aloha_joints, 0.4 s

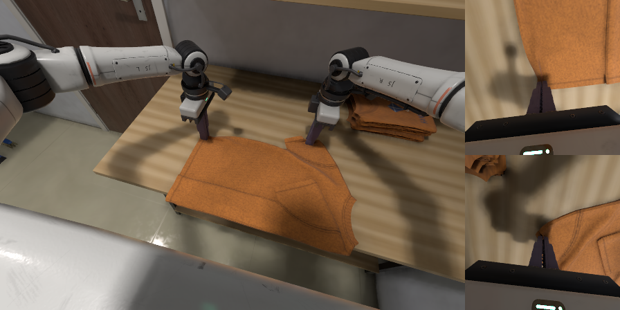R joints 86 11 -106 48 -82 74 -51, 604 -124 795, 1 0 -100, -100 5 -1, 3. L joints 82 35 -97 78 -94 78 -49, 539 215 795, 0 0 -100, -100 5 0, 2. Torso joints 331. Base. Head 14 54. Camera 139 18 1290, 56 14 -81, 25 -97 0
[1.434, 0.612, -1.686, 1.355, -1.638, 1.355, -0.864, 0.02, 1.501, 0.189, -1.855, 0.834, -1.424, 1.299, -0.883, 0.02, 0.331, 0.000, 0.000, 0.000, 0.250, 0.951]

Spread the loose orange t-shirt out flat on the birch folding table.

[1.441, 0.646, -1.689, 1.424, -1.684, 1.317, -0.821, 0.00, 1.523, 0.231, -1.874, 0.940, -1.466, 1.249, -0.810, 0.00, 0.331, 0.000, 0.000, 0.000, 0.248, 0.950]
